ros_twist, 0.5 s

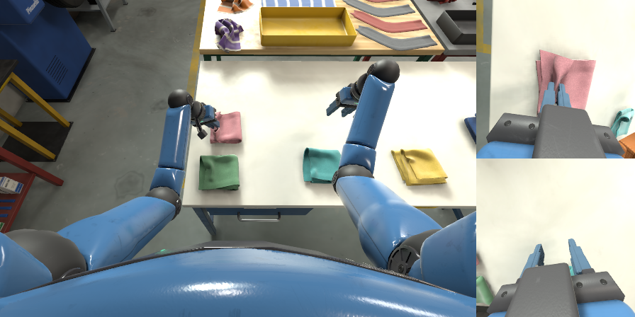R 633 -371 911, 22 14 -97, 1 -99 -14, 50. L 629 93 836, 27 -39 -88, -1 -92 40, 8. Base. Head 0 62. Camera 95 0 1543, 47 0 -88, 0 -100 0

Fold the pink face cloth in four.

right_twist: {linear: {x: 0.000, y: 0.000, z: 0.000}, angular: {x: 0.00, y: 0.00, z: 0.00}}
right_gripper: {position: 0.050}
left_twist: {linear: {x: 0.008, y: 0.017, z: 0.007}, angular: {x: 0.42, y: 0.08, z: 0.04}}
left_gripper: {position: 0.020}
cmd_vel: {linear: {x: 0.000, y: 0.000}, angular: {z: 0.000}}
head: {pan: 0.00, tilt: 0.00}
